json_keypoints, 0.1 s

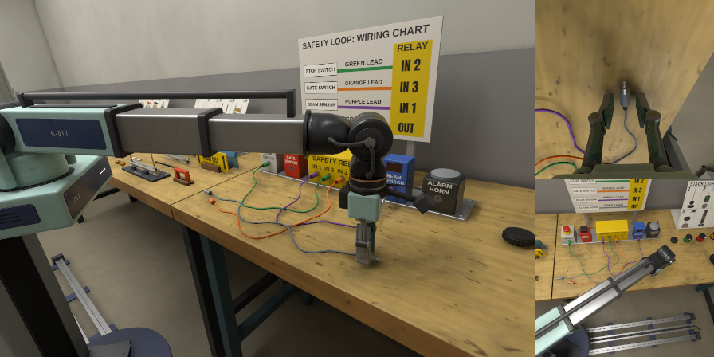R 743 -359 24, 0 0 -100, -67 -74 0, 32. Base. Camera 487 -793 381, 17 92 -37, 97 -22 -10
{"arm": {"points": [742.8, -359.4, 144.1, 760.4, -339.4, 24.2, 725.5, -378.3, 24.0]}, "base": [0.0, 0.0, 0.000]}

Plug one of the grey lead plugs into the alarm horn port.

{"arm": {"points": [742.7, -359.3, 137.1, 760.4, -339.4, 17.2, 725.5, -378.3, 17.0]}}
